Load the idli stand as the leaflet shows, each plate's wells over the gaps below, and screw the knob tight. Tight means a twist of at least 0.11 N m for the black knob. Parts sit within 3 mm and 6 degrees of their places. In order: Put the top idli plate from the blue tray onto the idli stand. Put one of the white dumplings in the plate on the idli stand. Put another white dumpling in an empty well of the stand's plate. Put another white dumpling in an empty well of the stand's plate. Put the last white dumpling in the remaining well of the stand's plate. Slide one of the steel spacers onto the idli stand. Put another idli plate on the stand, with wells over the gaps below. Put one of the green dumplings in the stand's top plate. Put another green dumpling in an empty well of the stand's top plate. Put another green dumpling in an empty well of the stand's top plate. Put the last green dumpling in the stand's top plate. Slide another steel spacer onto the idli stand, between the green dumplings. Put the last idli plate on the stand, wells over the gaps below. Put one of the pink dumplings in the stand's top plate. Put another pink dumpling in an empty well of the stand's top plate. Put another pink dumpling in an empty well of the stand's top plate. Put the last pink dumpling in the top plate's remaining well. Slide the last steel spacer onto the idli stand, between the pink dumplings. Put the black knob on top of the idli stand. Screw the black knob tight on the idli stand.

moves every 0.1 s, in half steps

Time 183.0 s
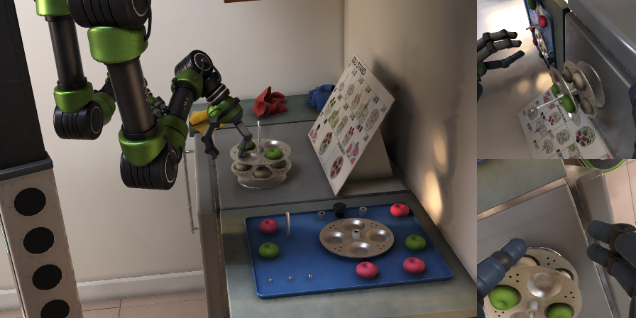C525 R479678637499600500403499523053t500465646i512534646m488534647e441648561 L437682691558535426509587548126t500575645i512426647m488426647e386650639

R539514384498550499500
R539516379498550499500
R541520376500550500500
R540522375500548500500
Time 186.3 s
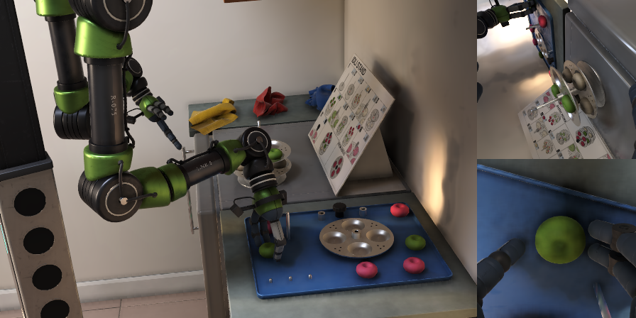C525 R502708572500600500458500591055t500463646i512536646m488536647e425649537 L437682691558535426509587548126t500575645i512426647m488426647e386650639

Rt500505500i500495500m500495500
Rt500505500m500495500
R497498501t500505500i500495500m500495500
Rt500506500i500495500m500495500
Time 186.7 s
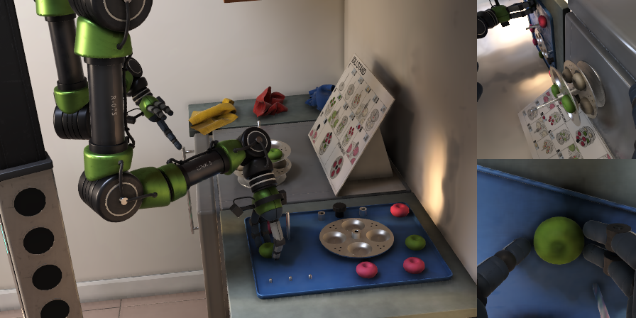C525 R502708572500600500458500591044t500469646i512530646m488530647e425649537 L437682691558535426509587548126t500575645i512426647m488426647e386650639

Rt500506500m500495500
Rt500506500i500495501m500495500
Rt500501500m500494500
Rt500503499i500499500m500498499
Rt500505498i500498499m500497499
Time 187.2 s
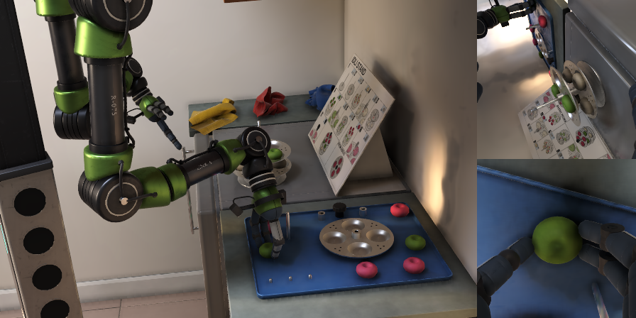C525 R502708572500600500458500591038t500472646i512527647m488527647e425649537 L437682691558535426509587548126t500575645i512426647m488426647e386650639

Rt500506498
R498492499t500506499i500497499m500496499
R498480499i500496499m500495499
R498462499
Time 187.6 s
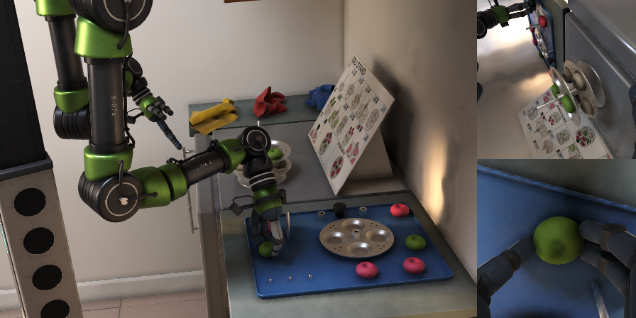C525 R502707572500600500458500591037t500473646i512528647m488528647e425649537 L437682691558535426509587548126t500575645i512426647m488426647e386650639

R497446501500498500500
R496436511500494500500
R494432526500488500500
R489436549500478500500
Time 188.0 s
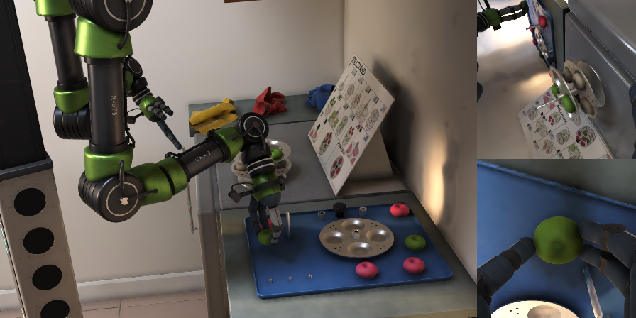C525 R501698574500600500456500590037t500473646i512528647m488528647e426649537 L437682691558535426509587548126t500575645i512426647m488426647e386650639

R486440571500468500500
R483446590500460500500
R480450600500456500500
R479454609500456500500
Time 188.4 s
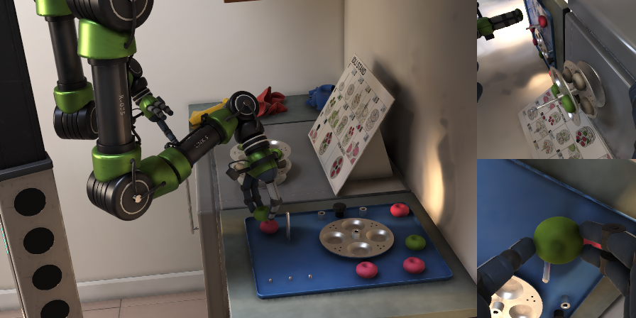C525 R499689586500600500440500580037t500473646i512528647m488527647e431649538 L437682691558535426509587548126t500575645i512426647m488426647e386650639

R476458614502458501500
R474464622502464501500
R474468626502466501500
R473472628502470501500
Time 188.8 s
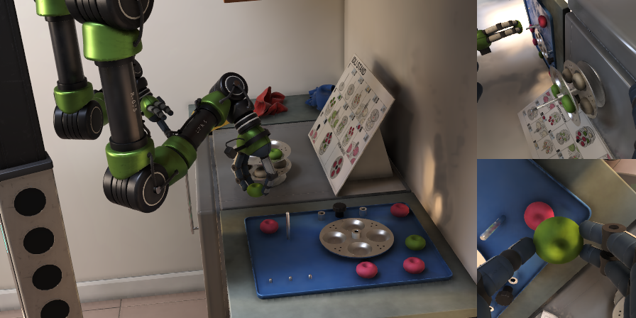C525 R496683605500600500425501566037t500473646i512528647m488527647e437650546 L437682691558535426509587548126t500575645i512426647m488426647e386650639

R473476628502474501500
R476478630502476501500
R477478633502476501500
R480482628502478501500
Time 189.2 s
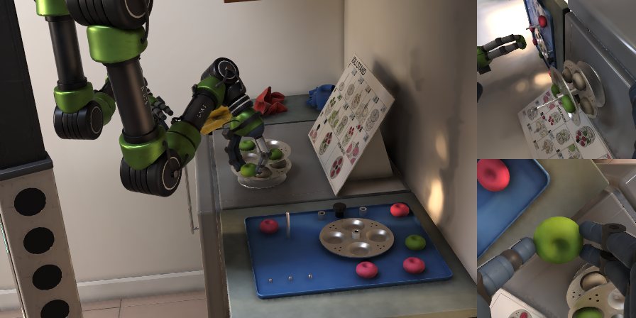C525 R492680625500600500416500554037t500474646i512528647m488527647e443648560 L437682691558535426509587548126t500575645i512426647m488426647e386650639

R481488621502482501500
R486494610502486501500
R490500603502488501500
R496506597
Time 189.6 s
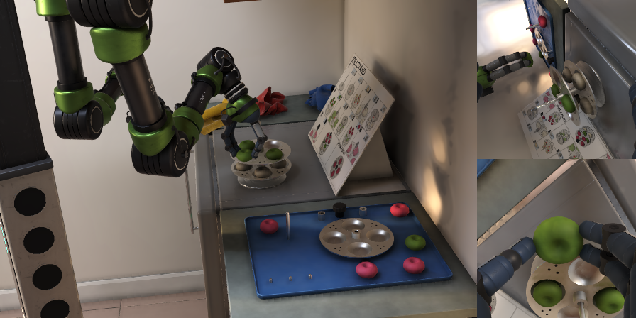C525 R490679644500600499412500547037t500474646i512528647m488527647e447645573 L437682691558535426509587548126t500575645i512426647m488426647e386650639

R502510594
R507512586501498498500
R509514575
R509520559
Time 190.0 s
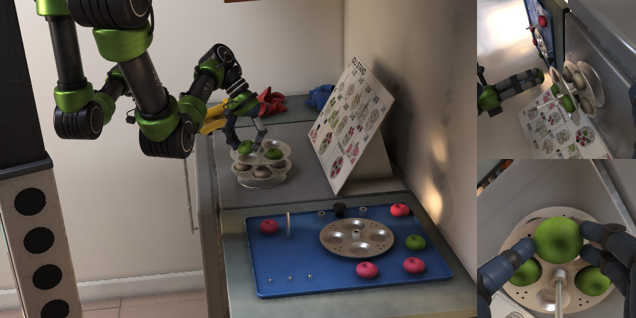C525 R491681658500600499411500545037t500474646i512528647m488527647e449640585 L437682691558535426509587548126t500575645i512426647m488426647e386650639

R507524544
R504528525
R500526512
R499520502
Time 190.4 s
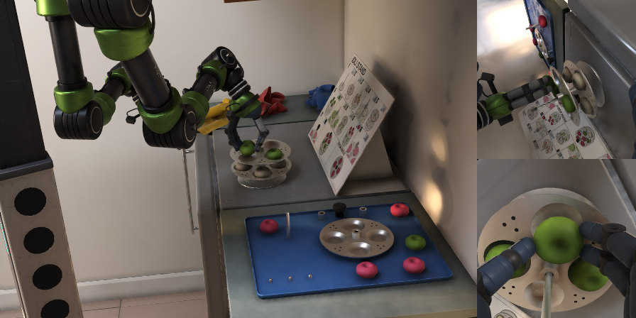C525 R492685664500600499411500545037t500474646i512528647m488527647e450637590 L437682691558535426509587548126t500575645i512426647m488426647e386650639

hold
hold
hold
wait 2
R500502496
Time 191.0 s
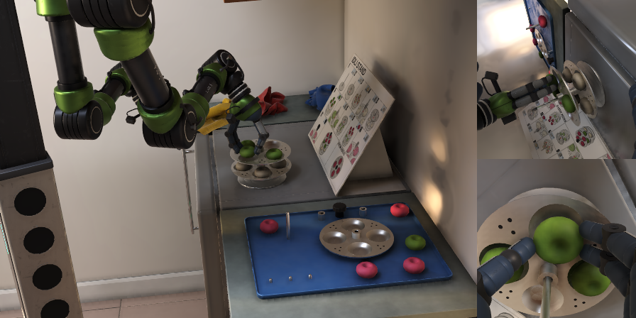C525 R491687665500600500411500545037t500474646i512528647m488527647e450637590 L437682691558535426509587548126t500575645i512426647m488426647e386650639

R500506493
R500510493
R499510495
R500508496
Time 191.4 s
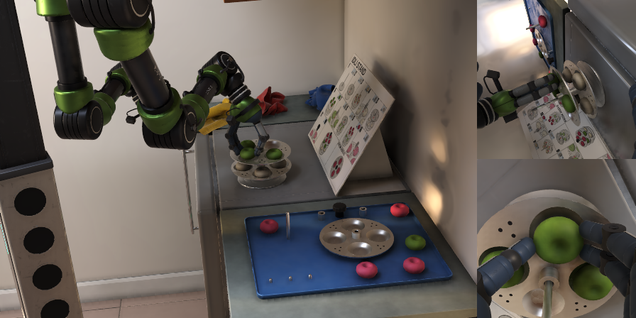C525 R492688664500600500411500545037t500474646i512528647m488527647e450638589 L437682691558535426509587548126t500575645i512426647m488426647e386650639

R499506497
hold
R499500497
hold
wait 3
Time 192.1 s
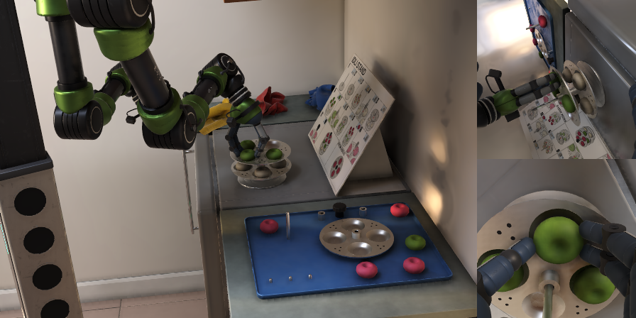C525 R492689664500600500411500545037t500474646i512528647m488527647e450638589 L437682691558535426509587548126t500575645i512426647m488426647e386650639

R500498496
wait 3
Rt500503499m500496499
Rt500501500i500499500m500499500
Rt500499500i500501500m500501500
Rt500498500i500503500m500503500
Rt500497500i500504500m500504500
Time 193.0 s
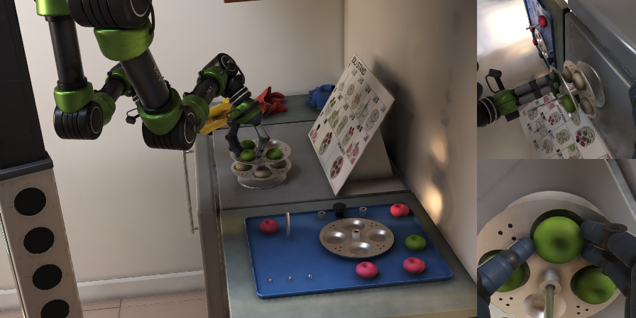C525 R492689664500600500411500545041t500472646i512529647m488529647e450638589 L437682691558535426509587548126t500575645i512426647m488426647e386650639

Rt500496500i500505500m500505500
Rt500493500m500505500
Ri500503500m500503500
hold
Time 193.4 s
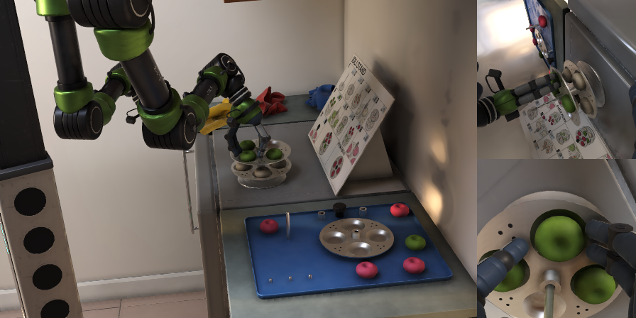C525 R492689664500600500411500545052t500465646i512533647m488534647e450638589 L437682691558535426509587548126t500575645i512426647m488426647e386650639

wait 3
R498490496
R497482493
R496466491
R497456486
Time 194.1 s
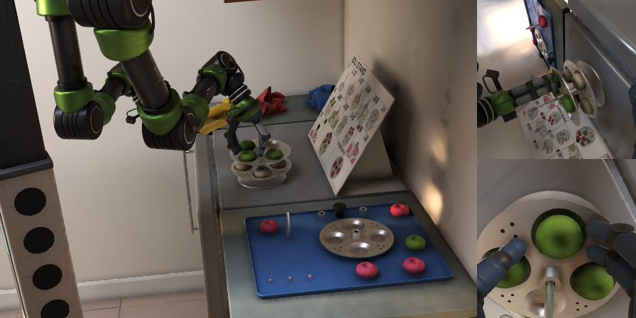C525 R492687663500600500411500545052t500465646i512534647m488534647e450638589 L437682691558535426509587548126t500575645i512426647m488426647e386650639

R502450480
R507454472
R516462458500502500500
R523472442500504500500i500501500m500501500
